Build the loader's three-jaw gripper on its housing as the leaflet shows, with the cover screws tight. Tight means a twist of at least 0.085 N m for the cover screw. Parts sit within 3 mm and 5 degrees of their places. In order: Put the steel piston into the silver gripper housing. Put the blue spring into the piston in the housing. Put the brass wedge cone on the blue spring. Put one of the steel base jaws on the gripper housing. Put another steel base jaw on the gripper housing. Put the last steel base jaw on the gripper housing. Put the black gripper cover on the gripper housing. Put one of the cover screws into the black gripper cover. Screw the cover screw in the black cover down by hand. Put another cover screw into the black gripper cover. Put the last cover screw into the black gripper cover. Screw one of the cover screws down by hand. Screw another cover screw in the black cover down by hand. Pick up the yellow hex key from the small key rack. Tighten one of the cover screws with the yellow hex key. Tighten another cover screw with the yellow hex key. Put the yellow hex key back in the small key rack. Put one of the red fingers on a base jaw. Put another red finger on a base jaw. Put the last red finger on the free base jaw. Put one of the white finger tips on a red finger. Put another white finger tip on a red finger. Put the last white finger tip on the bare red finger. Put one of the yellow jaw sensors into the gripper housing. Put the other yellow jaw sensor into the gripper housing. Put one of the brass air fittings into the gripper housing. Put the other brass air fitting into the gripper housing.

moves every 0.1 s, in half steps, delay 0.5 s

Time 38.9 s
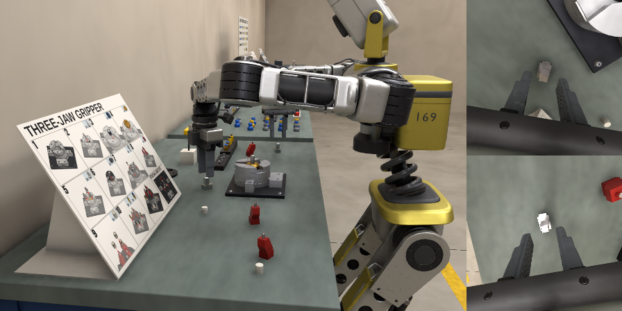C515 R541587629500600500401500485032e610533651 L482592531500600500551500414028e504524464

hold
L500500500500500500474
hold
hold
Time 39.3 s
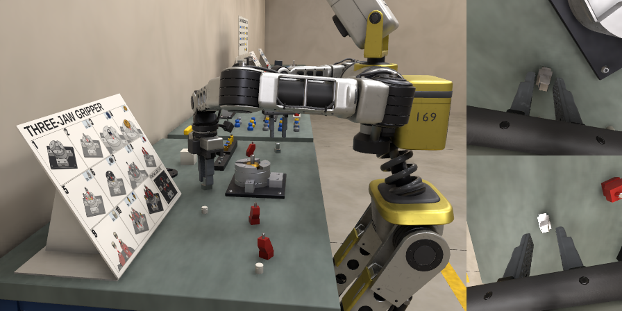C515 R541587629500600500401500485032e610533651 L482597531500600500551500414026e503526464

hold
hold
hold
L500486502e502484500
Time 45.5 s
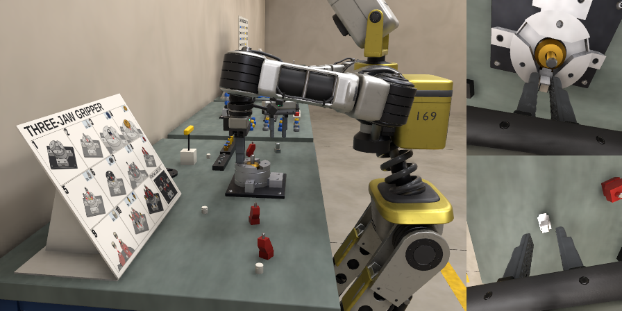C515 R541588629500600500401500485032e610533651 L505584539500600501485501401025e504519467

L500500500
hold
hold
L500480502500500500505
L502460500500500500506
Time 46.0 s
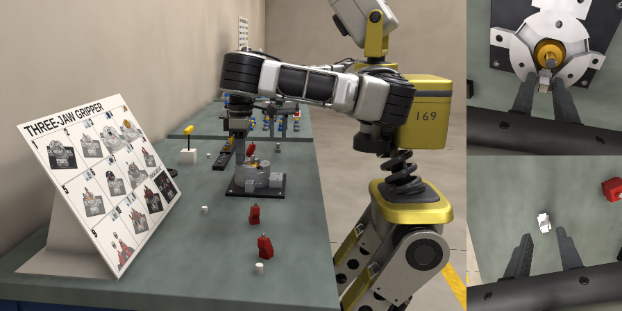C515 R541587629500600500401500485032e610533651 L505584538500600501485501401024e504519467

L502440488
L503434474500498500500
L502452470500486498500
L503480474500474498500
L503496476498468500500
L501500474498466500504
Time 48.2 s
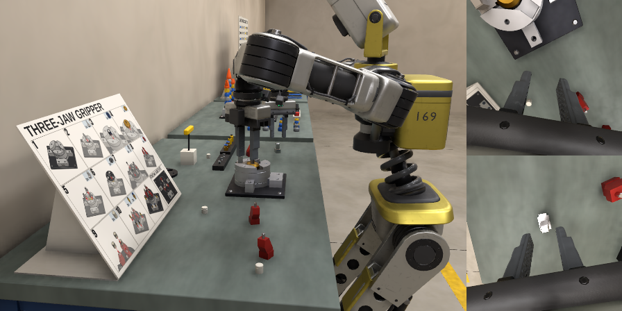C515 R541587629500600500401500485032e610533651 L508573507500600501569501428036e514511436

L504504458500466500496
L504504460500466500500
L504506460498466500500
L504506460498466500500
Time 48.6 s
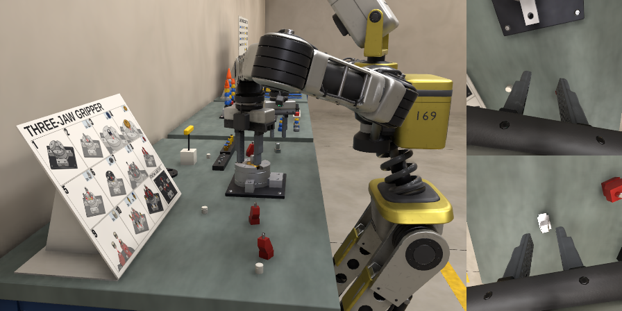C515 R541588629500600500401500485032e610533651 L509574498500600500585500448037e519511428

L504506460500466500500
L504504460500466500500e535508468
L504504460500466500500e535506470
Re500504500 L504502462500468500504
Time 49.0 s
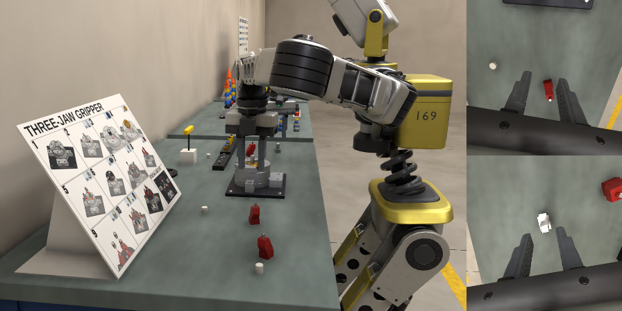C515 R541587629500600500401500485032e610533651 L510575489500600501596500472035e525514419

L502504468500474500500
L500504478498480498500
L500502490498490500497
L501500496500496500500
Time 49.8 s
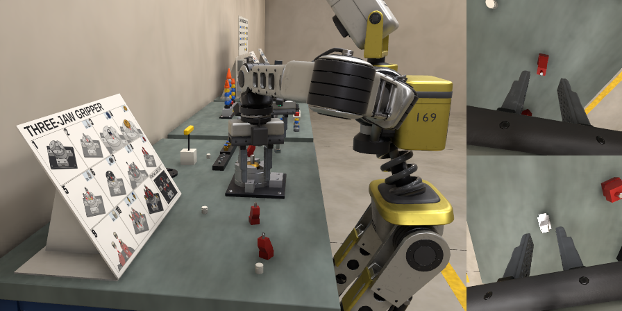C515 R541587629500600500401500485032e610534651 L511576474500600500599500516039e538519407

hold
hold
R498506498500500500503
R498512498500502500497
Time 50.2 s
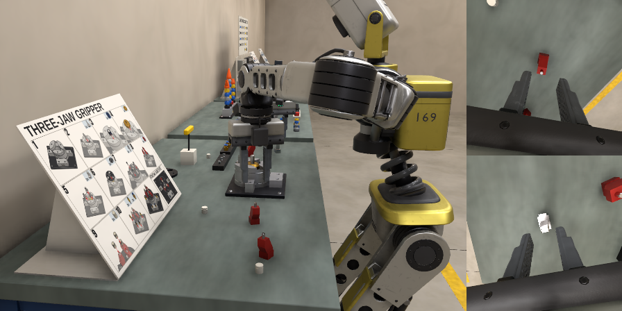C515 R541587629500600500401500485032e610534651 L511577474500600500599500516036e538519407

R498518500
R500522500500502500496
R500526500
R500528500
R498522500
R500516500
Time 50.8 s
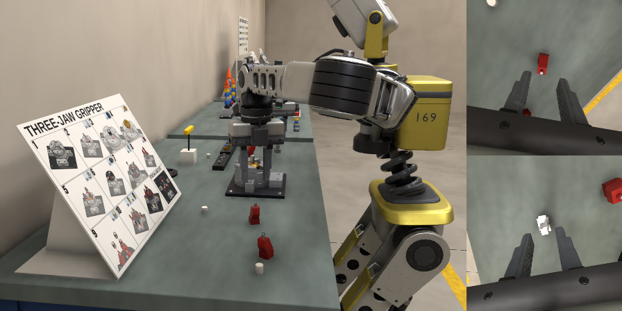C515 R541590629500600500401500485029e609534651 L511577474500600500599500516036e538519407

hold
R500502500
hold
hold
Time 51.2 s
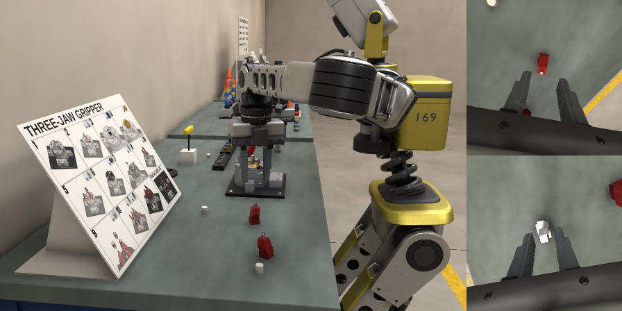C515 R540595629500600500401500486027e609534651 L511577474500600500599500516036e538519407

R500500500500500500473
hold
hold
hold
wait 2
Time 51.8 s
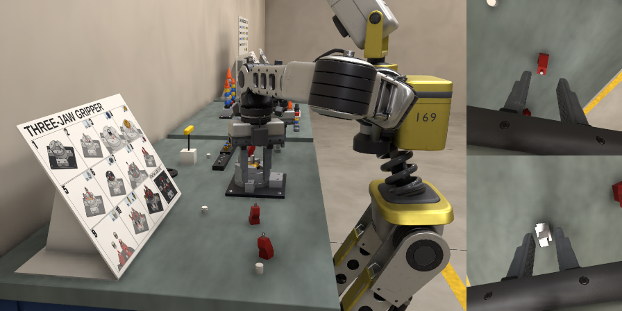C515 R540596629500600500401500486027e609534651 L511577474500600500599500516036e538519407

R499484496
R498466491
R495446487
R495430483
R494426478
R493432474
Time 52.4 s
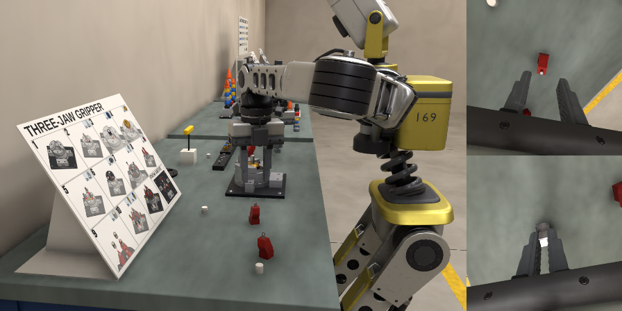C515 R540596629500600500401500486011e609534651 L511577474500600500599500516036e538519407

R489444461500506500500
R488458451500512500500
R486478438500518500500e446486503
R483492431500524500500e438484502
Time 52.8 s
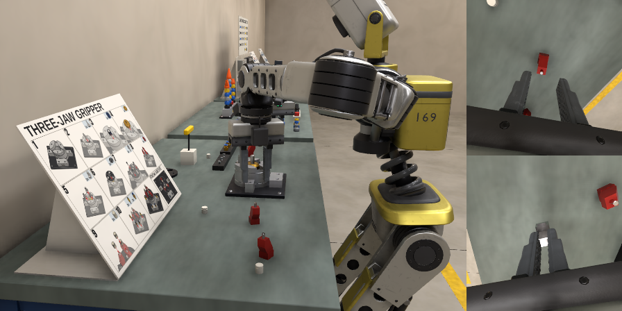C515 R540583625500600500401500486011e606533652 L511577474500600500599500516036e538519407

R480500427498526500500e429482498 Le502496500
R479502424498524500500
R479500424500522500500
R481500423500524500500
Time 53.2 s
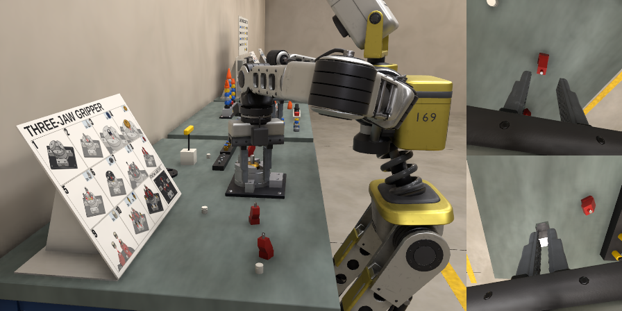C515 R538573618500600500400500490011e599532653 L511577474500600500599500516036e538519407

R480500425498524500500
R480500425498524500500
R481498423500524502500
R481498421500524502500
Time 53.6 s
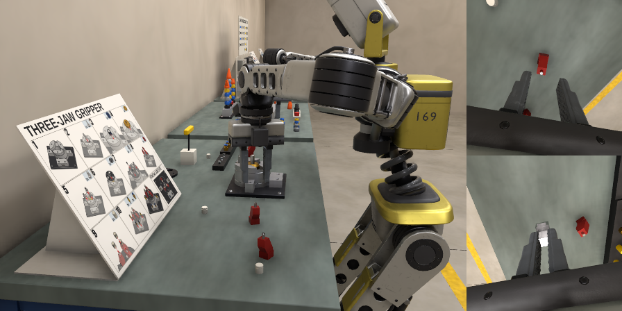C515 R533572600500600500401500510011e580527651 L511577474500600500599500516036e538518407

R479498422498522500500e424478454
R478500426498522500500
R478502426500524500500
R478502426500524500500
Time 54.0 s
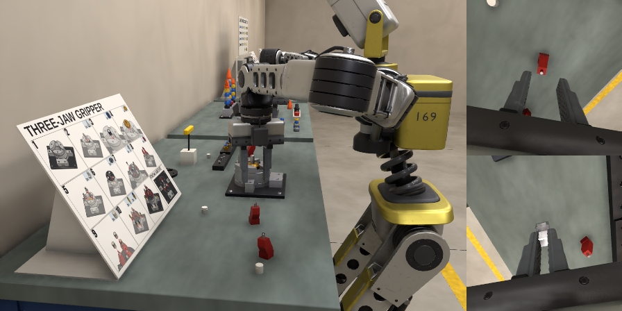C515 R529572584500600500404500528011e561524645 L511577474500600500599500516036e538518407

R478500428500524502500
R481502431500526502500
R482510435500520500500
R485520442498514500500e465498450
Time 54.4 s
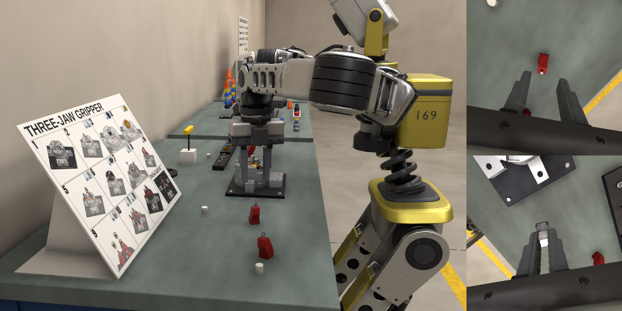C515 R524572567500600500410500544011e545520634 L511577474500600500599500516036e538518407

R490528459
R494528478
R500520492
hold
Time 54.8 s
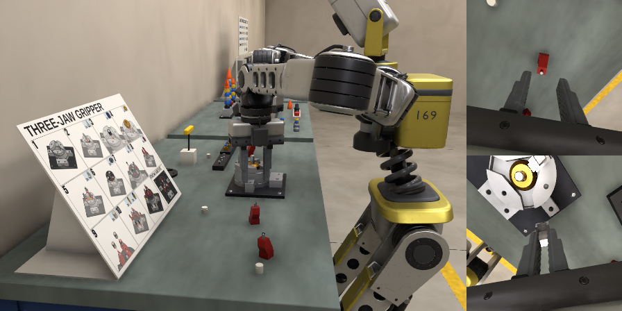C515 R521572553500600501419500558011e536519624 L511577474500600500599500516036e538518407

hold
hold
R500502500
R500506500502500502500
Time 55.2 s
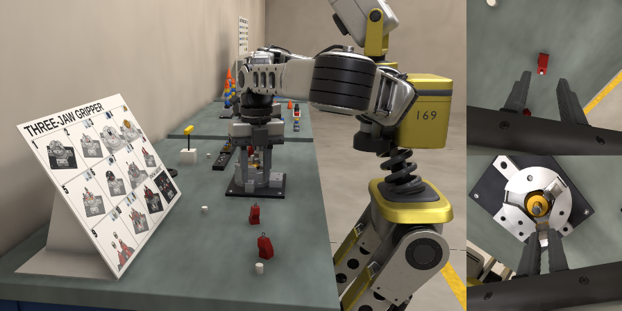C515 R518578544500600500422500563011e530521615 L511577474500600500599500516036e538518407

hold
hold
hold
R502500502
hold
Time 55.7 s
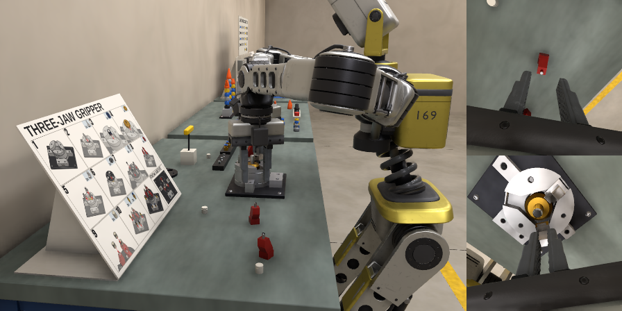C515 R518579544500600500422500563011e530521615 L511577474500600500599500516036e538518407

R502502502
R500504502
R500504500
R500504500
R500506500
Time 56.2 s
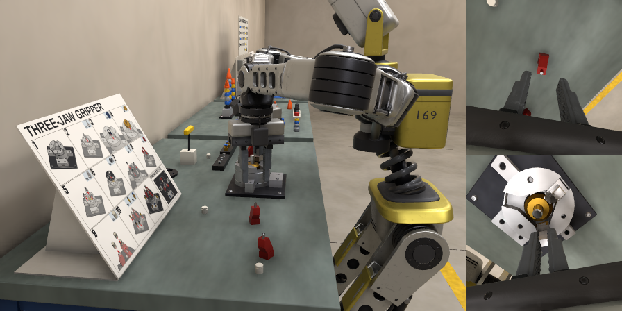C515 R518580544499600500422499563011e530521615 L511577474500600500599500516036e538518407

hold
hold
hold
R500502500
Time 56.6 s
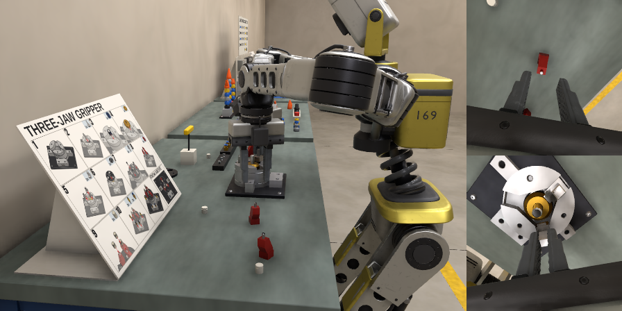C515 R519580544499600500422499563011e530521615 L511577474500600500599500516036e538518407

R500504500
R500506500
R498508500
R498508500
R500508500
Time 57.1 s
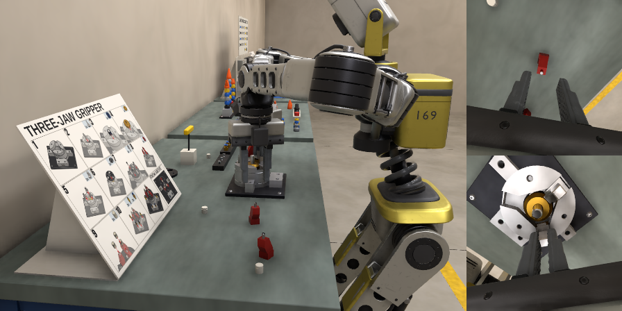C515 R519581544499600500422499563011e530521615 L511577474500600500599500516036e538518407

R500506500
R500504500
hold
hold
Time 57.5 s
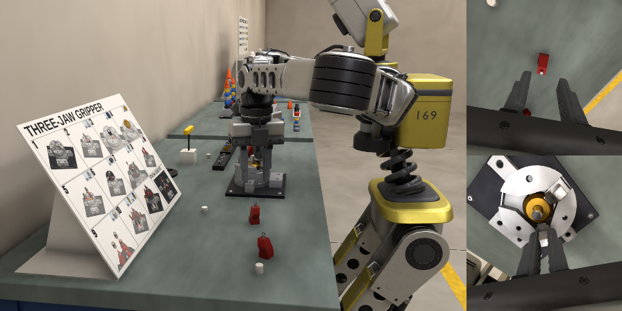C515 R519583544499600500422499563011e529522615 L511577474500600500599500516036e538518407

R500502500500500500514
R500502500500500500513
hold
hold
hold
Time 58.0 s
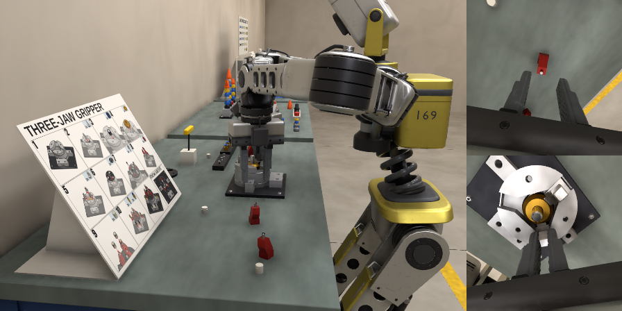C515 R519583544499600500422499563011e529523615 L511577474500600500599500516036e538518407

hold
R500482500500500500504
R498460500
R488440500
R475434501498500502500
R451454502493502507500
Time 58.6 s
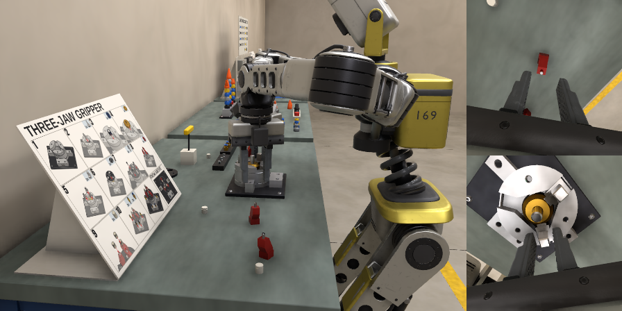C515 R519584544499600500422499563024e529523615 L511577474500600500599500516036e538518407

R428482504485504511500
R414502503483504513504
R410508502485504513500
R409510504487504514500
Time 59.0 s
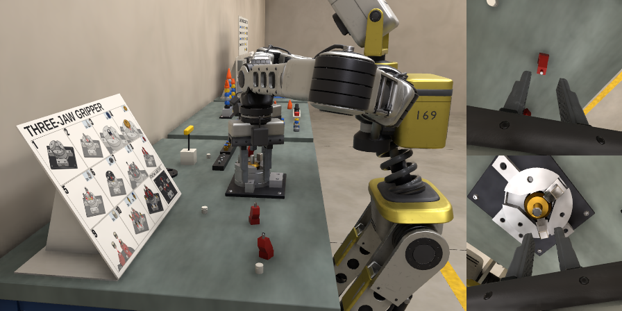C515 R518576544499600500422499563028e530519615 L511577474500600500599500516036e538518407

R411510507485504515500
R413510505485504515500
R412510503485504513500
R413512499485504513500e494516491
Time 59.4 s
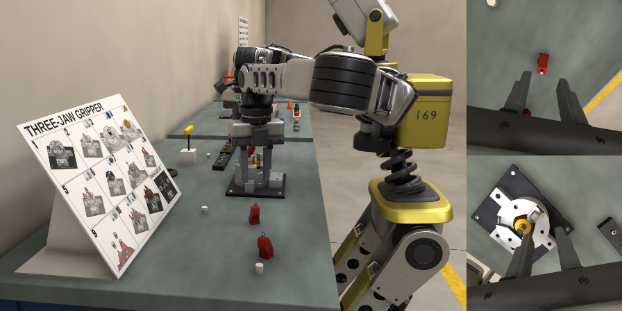C515 R503570544492599491424500565032e531519617 L511577474500600500599500516036e538518407

R413512499485504515500
R410510500484504517500
R411512498482506517500
R416522493488504510500
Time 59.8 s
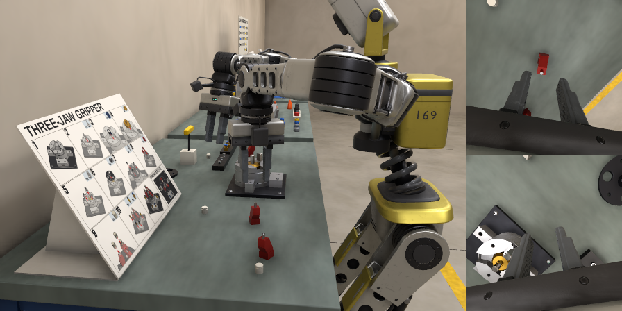C515 R484572545482597481426499567032e531524618 L511577474500600500599500516036e538518407

R420532484
R426540475500500502500
R433542470
R446536473
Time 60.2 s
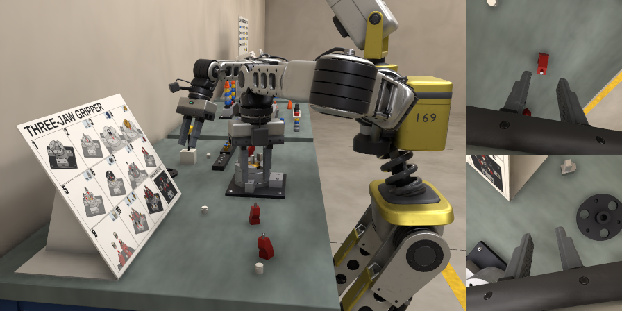C515 R465574545472591471428500569032e529529615 L511576474500600500599500516036e538519407

R460524478
R478512487
hold
hold
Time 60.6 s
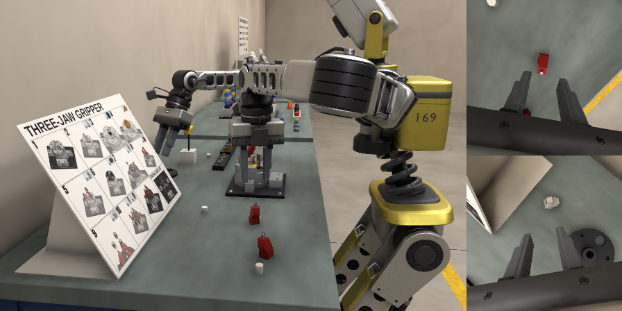C515 R446582542468589467429500570032e522536599 L511577474500600500599500516036e538519407

hold
hold
hold
R498506498
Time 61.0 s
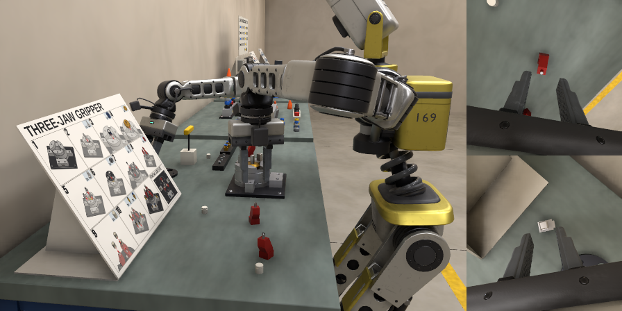C515 R438586538467589467429500570032e520537591 L511577474500600500599500516036e538519407

R497514495500500500503
R494522491
R490526490500500500491
R490526490
R490526490
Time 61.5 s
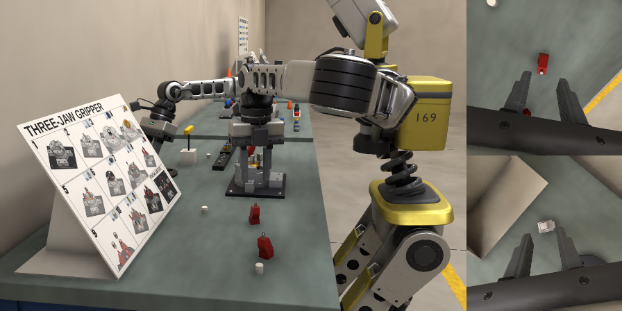C515 R438587538467588467429500571032e520537591 L511577474500600500599500516036e538519407

R492522490
R495516495
hold
R498502500500500500503
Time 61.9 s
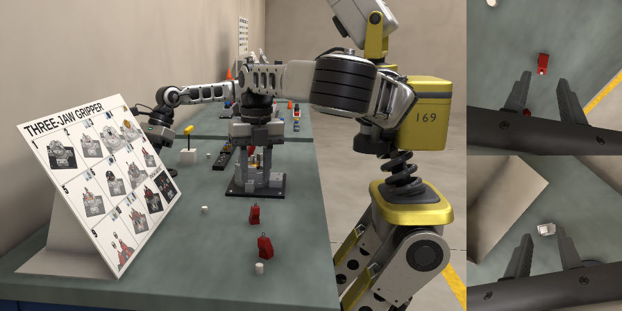C515 R437591537467589467429500570026e520539587 L511577474500600500599500516036e538519407

hold
R500500498500500500495
hold
hold
